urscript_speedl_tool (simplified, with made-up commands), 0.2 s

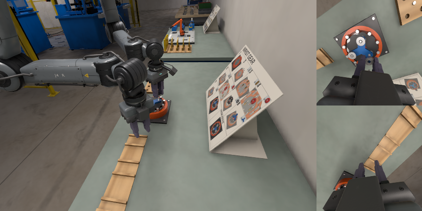R -87 388 390, 0 100 0, -83 0 -56, 32. L -31 406 649, 0 100 1, 73 0 68, 24. Base. Camera 506, -4 59 80, 100 7 0

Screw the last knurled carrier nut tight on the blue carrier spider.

right: speedl(in_tool([0.000, 0.000, 0.000, 0.00, 0.00, 0.00]), a=5)
right: rq_move(168)
left: speedl(in_tool([0.000, 0.000, 0.013, 0.00, 0.00, 0.00]), a=5)
left: rq_move(254)
set_base([0.000, 0.000, 0.00])
